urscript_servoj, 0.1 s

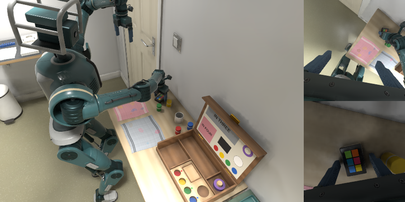R joints 81 -13 -111 46 -87 63 -154, 528 108 22, 11 8 -99, 57 -82 0, 72. L joints 146 59 -110 111 -54 106 -98, 342 269 412, 1 0 -100, 50 -87 0, 110. Torso joints 406. Base. Camera 193 -824 944, 20 69 -70, 96 -28 0
servoj([1.4135, -0.2270, -1.9367, 0.8006, -1.5153, 1.1046, -2.6842]) # right
rq_move(87) # right
servoj([2.5416, 1.0281, -1.9188, 1.9389, -0.9413, 1.8569, -1.7037]) # left
rq_move(0) # left
set_torso([0.406])
set_base([0.000, 0.000, 0.0000])

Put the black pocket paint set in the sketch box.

servoj([1.4131, -0.2274, -1.9366, 0.7994, -1.5151, 1.1048, -2.6850]) # right
rq_move(171) # right
